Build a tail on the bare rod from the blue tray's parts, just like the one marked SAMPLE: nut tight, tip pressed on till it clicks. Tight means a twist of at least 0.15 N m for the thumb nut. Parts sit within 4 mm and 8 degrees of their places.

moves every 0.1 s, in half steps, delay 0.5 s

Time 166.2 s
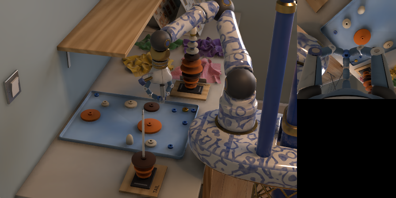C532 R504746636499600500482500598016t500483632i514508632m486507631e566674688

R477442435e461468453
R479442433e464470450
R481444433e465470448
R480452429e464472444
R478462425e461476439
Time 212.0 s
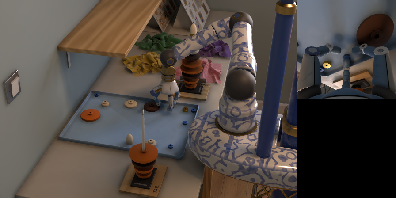C532 R515795695499600499482500598030t500477633i519511632m480511632e588694697

R500500482
R501502487
R501502493
R500502497
hold
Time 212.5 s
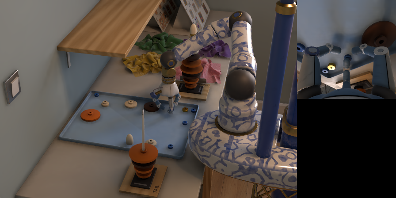C532 R515795690499600500482500598030t500477633i519511632m480512632e587692696

hold
hold
hold
R500496500
R502492501
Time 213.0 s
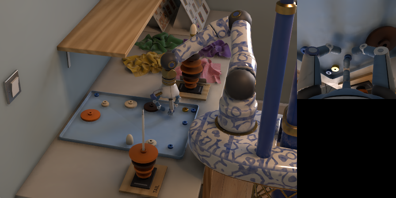C532 R515795687499600500482500598030t500477633i519511632m480511633e587692696

R503490503m499500500
R506490505m501500499
R508492509
R512496513m501500499
R512500516
R511500515
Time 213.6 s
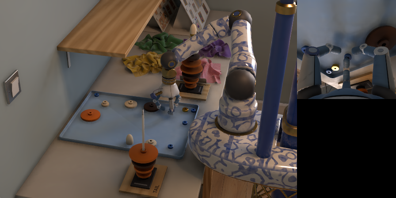C532 R515794687499600499482500598030t500477633i519511632m479512634e587691696

R508500512
R506500511
R505500507
hold
hold
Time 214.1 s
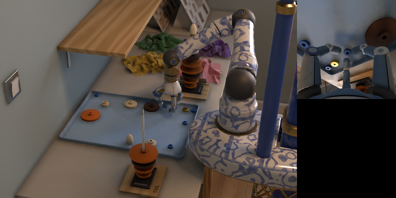C532 R518793691499600499482501598030t500477633i519511632m480512633e591690695

hold
R498502499
R498506499
R498510499
R500512497e502512504
R500512497
R501510498
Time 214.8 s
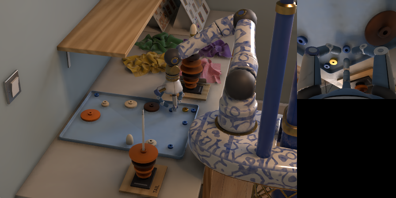C532 R519793692499600499482501598030t500477633i519511632m480512633e592690695

R500508500
R499508502
R499506502
R498506499
R500504497
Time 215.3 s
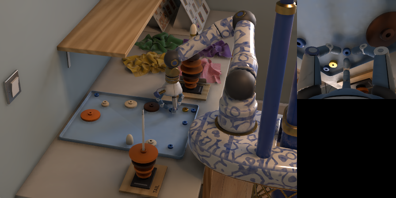C532 R519795692499600499482501598030t500477633i519511632m480512633e591692696

R501506498
R500500500
hold
hold
hold
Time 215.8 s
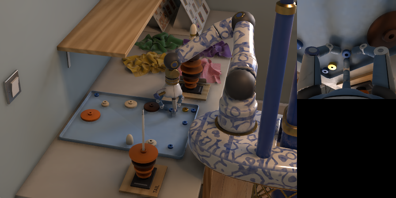C532 R519797692499600499482500598030t500477633i519511632m480512633e590693696

hold
hold
R501500498t500505500i496497500m504497500
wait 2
Rt500503500i496498500m504498500
Rt500503500i496498500m504498500
R500502500t500504500i500500501m500501500
R500502500t500500499i498499499m502499499
Rt500502497i495497496m505497496
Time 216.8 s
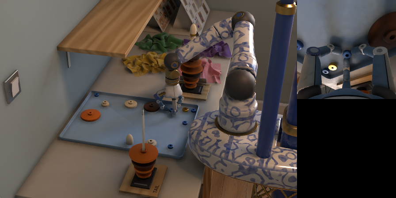C532 R519797691499600499482500598023t500481632i517510632m483510632e590693696

Rt500504496i492495494m509495494
R500500500
Rt500504498i493496496m507496496
hold
hold
hold
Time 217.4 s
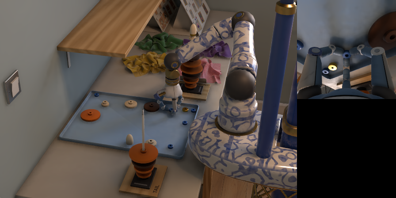C532 R519798691499600499482500598017t500483632i514508632m485508632e590693696

R500494500
R500488500
R500480500
R500476500
R498472499
R498472496
